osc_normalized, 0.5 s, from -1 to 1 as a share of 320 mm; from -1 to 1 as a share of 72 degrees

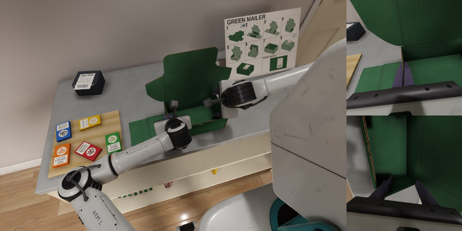R 527 -107 70, 58 -11 -81, 79 -17 59, 80. L 558 106 27, 78 -2 -62, -3 -100 0, 3. Base. Camera 98 195 624, 60 -16 -78, -29 -96 -3

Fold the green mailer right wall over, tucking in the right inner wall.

[0.001, 0.044, -0.022, 0.000, 0.000, 0.000, -0.25, 0.000, 0.000, 0.000, 0.000, 0.000, 0.000, 1.00, 0.000, 0.000, 0.000]
